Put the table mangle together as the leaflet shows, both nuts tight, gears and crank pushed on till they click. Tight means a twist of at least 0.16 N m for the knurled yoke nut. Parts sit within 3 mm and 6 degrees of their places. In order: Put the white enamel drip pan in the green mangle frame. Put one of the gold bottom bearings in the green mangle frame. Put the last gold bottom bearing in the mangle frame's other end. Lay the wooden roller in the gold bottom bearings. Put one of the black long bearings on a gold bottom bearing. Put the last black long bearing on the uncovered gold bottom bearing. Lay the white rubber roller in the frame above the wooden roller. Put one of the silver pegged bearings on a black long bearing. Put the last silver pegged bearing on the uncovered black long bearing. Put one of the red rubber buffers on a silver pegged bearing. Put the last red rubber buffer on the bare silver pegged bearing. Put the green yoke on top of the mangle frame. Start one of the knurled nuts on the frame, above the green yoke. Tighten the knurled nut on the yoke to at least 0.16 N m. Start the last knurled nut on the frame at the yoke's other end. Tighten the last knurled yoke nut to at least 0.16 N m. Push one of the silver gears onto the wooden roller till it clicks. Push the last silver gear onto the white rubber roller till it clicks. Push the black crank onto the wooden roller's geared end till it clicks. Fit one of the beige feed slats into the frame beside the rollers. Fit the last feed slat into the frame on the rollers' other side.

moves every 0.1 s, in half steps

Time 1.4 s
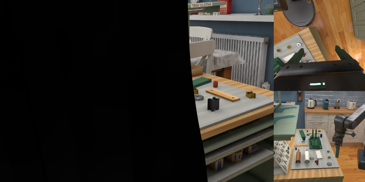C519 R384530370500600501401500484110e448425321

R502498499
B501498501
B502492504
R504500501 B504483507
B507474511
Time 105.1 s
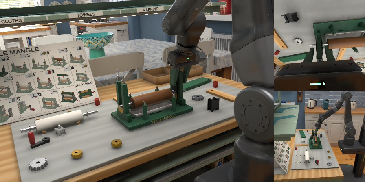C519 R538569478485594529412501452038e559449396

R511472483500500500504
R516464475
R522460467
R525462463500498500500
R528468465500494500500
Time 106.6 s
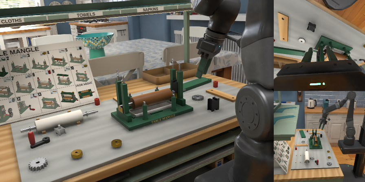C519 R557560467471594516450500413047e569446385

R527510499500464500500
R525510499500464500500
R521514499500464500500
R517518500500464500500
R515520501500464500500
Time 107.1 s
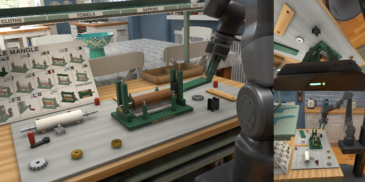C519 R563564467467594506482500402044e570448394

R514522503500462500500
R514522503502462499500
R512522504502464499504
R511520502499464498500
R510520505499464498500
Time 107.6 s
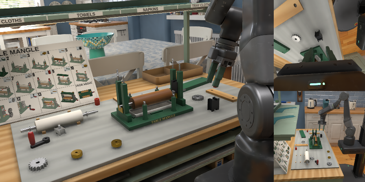C519 R567570468467594495517500401044e571451405

R510522505500464500500
R510522503500464500500
R510518503500468500500
R509514501500474500500
R509510501502482499500
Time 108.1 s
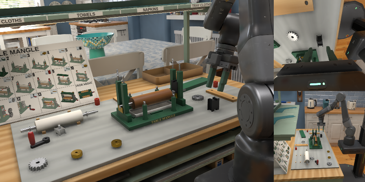C519 R570575469470594485546500411048e571454414

R504506501500488500503
hold
hold
hold
R499500498502500499503
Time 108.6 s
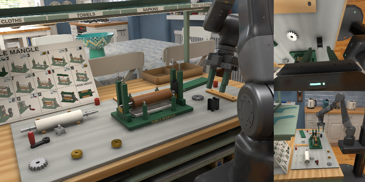C519 R570576470471594483551500414051e571455415

R499500498502500499495
R499498498500500500500
hold
hold
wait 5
R497504497
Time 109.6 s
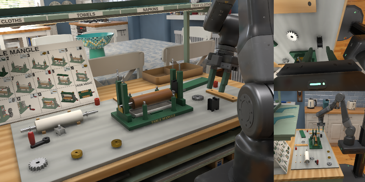C519 R570576470471594483551500414046e571455415

R499508496500500500503
R501514497
R502520499500502500497
R500526500
R500528500500502500493
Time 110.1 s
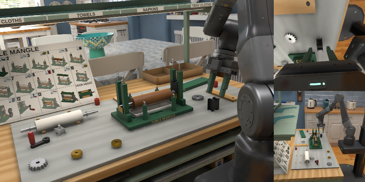C519 R570581470471594483550500414049e571456419

R500526500
R499522498
R499514498502502499500
R499508496
R501504496
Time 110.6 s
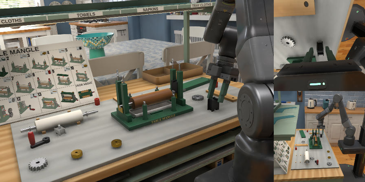C519 R570586470471594484549500413042e571458422

hold
hold
hold
R499498498500500500492
hold
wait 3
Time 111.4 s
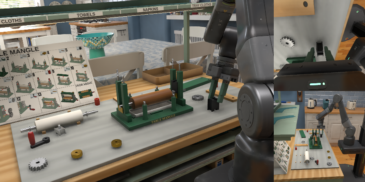C519 R571587470471594484549500413034e571458422

R499500498500500500492
hold
R499500498500500500492
R499498498
R499498498500500500492
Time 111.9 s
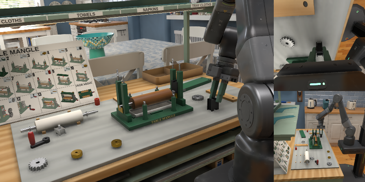C519 R571587469471594484549500413022e571458422

hold
hold
R499488498
R501476497
R496458495502504499500
R490442491502512499500
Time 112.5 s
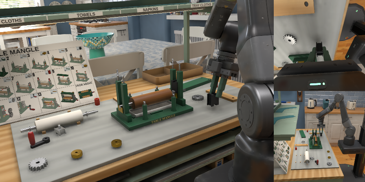C519 R570580469471595485547501412022e571456418

R483432489500520500500
R479432489500526500500
R474434488500532500500
R469434484500538500500
R463432479500538500500
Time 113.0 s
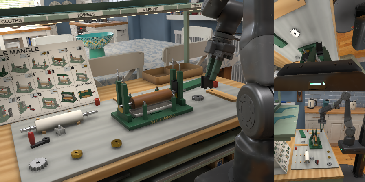C519 R563562466468595494519501402022e570449399

R460434478501538502500
R454442478501538502500
R446452479498538501500
R437460478498538501500
R432464478500540500500
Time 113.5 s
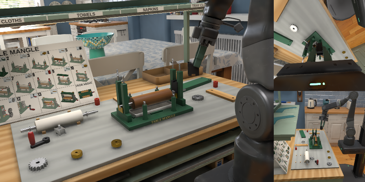C519 R549549460468595506484500401022e569446378

R432462476501540502500
R430462476501538502500
R427464475500538500500
R424464479500540500500
R427466480501538502500
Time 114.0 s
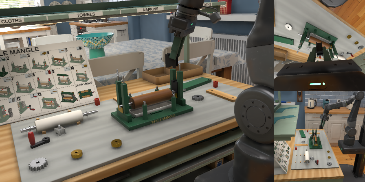C519 R529539454473595518449502414022e574446365

R428468483499538503500
R426476489499536503500
R420486495501536502500
R415496501500534500500
R413500506498534501500
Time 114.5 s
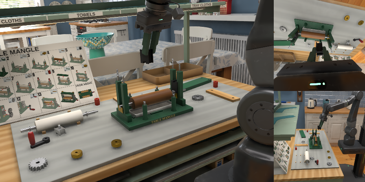C519 R508534452480595525424502435022e573445369

R417502505499530503500
R423502500501526502500
R433504497501520502500
R444506497501514502500
R461510499501508502500
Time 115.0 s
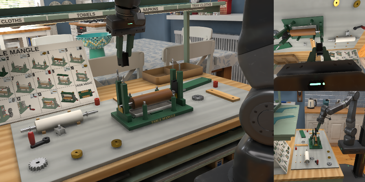C519 R490536452485595529413501451022e562446377

R478516497
R489520498
R495524498
R499530498
R501532497
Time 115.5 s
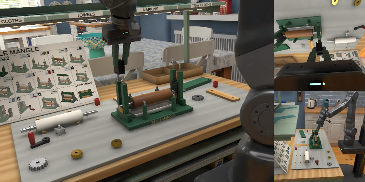C519 R487543452485594529412501452022e557447379

R502528499
R504524499
R503516497
R501508497
R501504497
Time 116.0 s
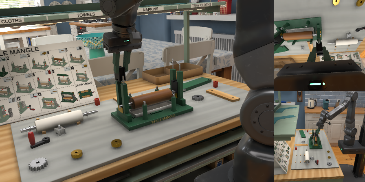C519 R487548451485594529412501452022e555447380

R502502499
hold
hold
hold
hold
R503498501
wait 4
R502500499
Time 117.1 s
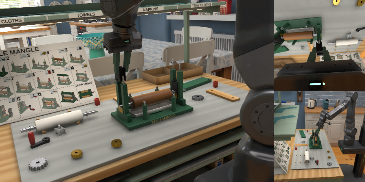C519 R487548451485594529412501452022e555447381

R502502499
R502504499
R501506497
R501506497
R500504500
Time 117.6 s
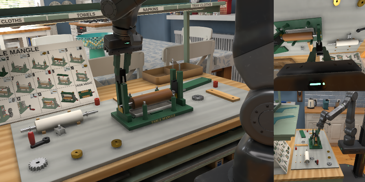C519 R487549451485595529412501452022e555447381

R500504500
R502506499
R502508499
R500508500
R500508500
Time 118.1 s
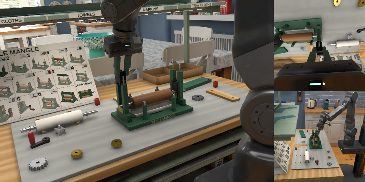C519 R487551451485595529412501452022e554447381

R502510499
R503510501
R503510501
R503510501
R503510501
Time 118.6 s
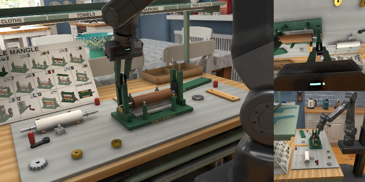C519 R487554451484595529412500452022e552448382

R502510499
R502512499
R502512499
R503512501
R503510501
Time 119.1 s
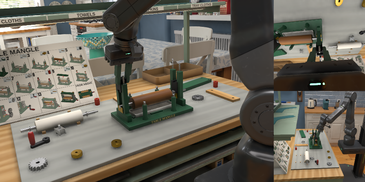C519 R487557451484595529412500452022e551448383

R503510501
R503510501
R503512501
R503512501
R503510501
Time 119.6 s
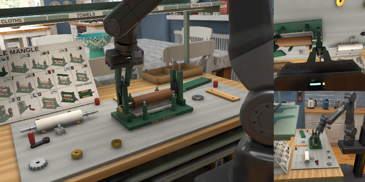C519 R487560451484594529412500452022e549448384

R503510501
R503512501
R503512501
R503512501
R501510502
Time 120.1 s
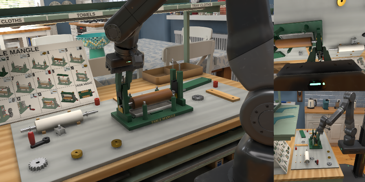C519 R487564451485594529412500452022e547449385

R501510502
R501510502
R501512502
R501512502
R501512502
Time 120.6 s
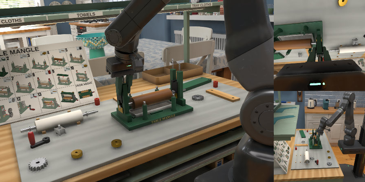C519 R487567451485595529412501452022e545450387

R501512502
R501512502
R501512502
R501512502
R501510502
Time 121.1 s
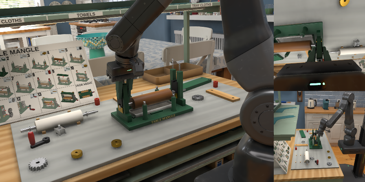C519 R487570451485595529412501452022e543450388

R501508502
R501506502
R499506504
hold
R501500502
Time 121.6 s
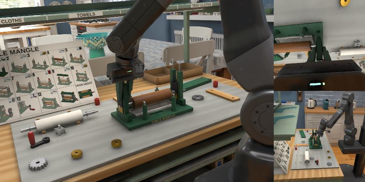C519 R487571451485594529412501452022e542451388

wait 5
R502500499
hold
hold
hold
R502500499500500500516
hold
hold
hold
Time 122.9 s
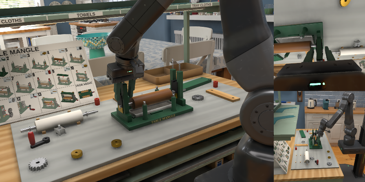C519 R488571451485594529412501452038e543451388

hold
R500498500
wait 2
R503492501
R504484501
R504468499
R503456497
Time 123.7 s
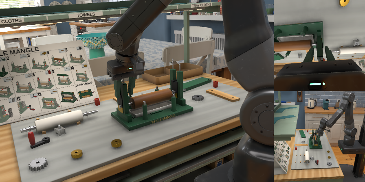C519 R488567451485594529412501452038e545450387

R505442496
R505436496
R502432495
R499436492499498498504
R491444493499494498500
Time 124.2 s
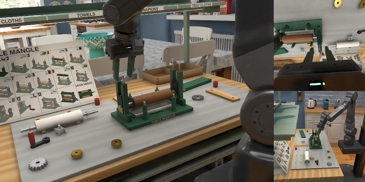C519 R488551450485594529413501451038e555447380

R483456493497488499500
R470474494495478498500
R461488491494470496504
R450498491494466496500
R446504492494464496500
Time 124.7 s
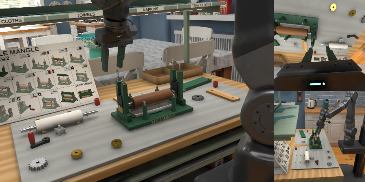C519 R479544448482596522425501433046e552447381

R444512493494464494500
R443516495495464493504
R447520500495464493500
R450522503495464493500
R450526503497462492500
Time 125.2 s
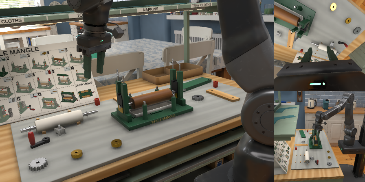C519 R464549447483598511452501412050e539452388

R450530503498462494500
R449530501498464494500
R450528503497464492503
R451528505497464492500
R455530510497464492504
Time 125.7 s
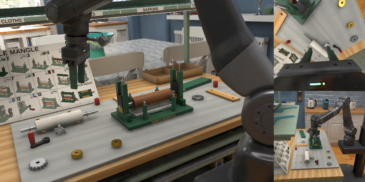C519 R450557448488599503485501401053e523460395

R460534512498464494500
R464540513500462494500
R468544512502462493500
R470546511502464495500
R472546512502464495500
